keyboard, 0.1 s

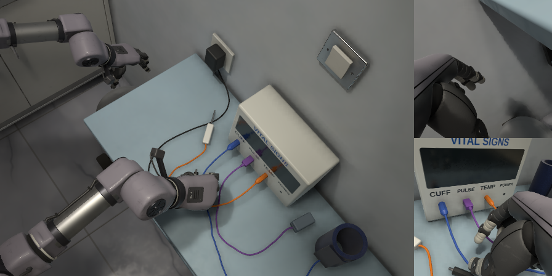R 71 958 327, 7 89 46, 100 -4 -7, 9, tips 15 29 124, 22 63 125, 5 44 75, -11 40 66, -27 38 59. L -136 1122 703, 0 100 0, -79 0 -61, 96, tips 15 12 123, 26 -105 124, 5 -106 125, -16 -106 122, -40 -102 103. Camera 1855, 8 91 41, 100 -9 0

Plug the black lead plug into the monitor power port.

R> a5 f3 w2 i1 e2 j1
